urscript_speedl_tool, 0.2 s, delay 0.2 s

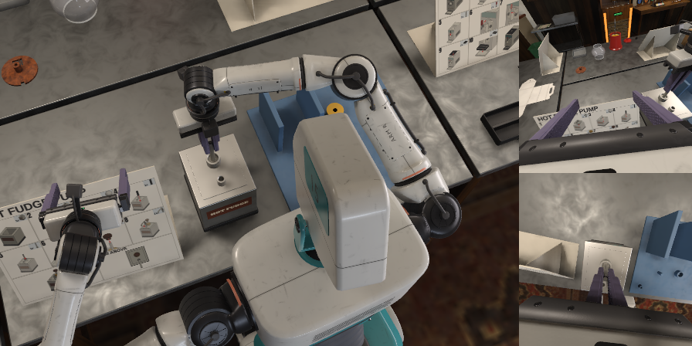R -124 1213 649, 0 100 0, 93 0 36, 11. L -354 1073 490, -19 61 77, 97 0 24, 128. Base. Camera 1460, -1 90 43, 100 1 0

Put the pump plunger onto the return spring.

speedl(in_tool([0.005, 0.001, 0.043, 0.00, 0.00, 0.00]), a=5) # right
rq_move(255) # right
speedl(in_tool([0.000, 0.000, 0.000, 0.00, 0.00, 0.00]), a=5) # left
rq_move(0) # left
set_base([0.000, 0.000, 0.00])
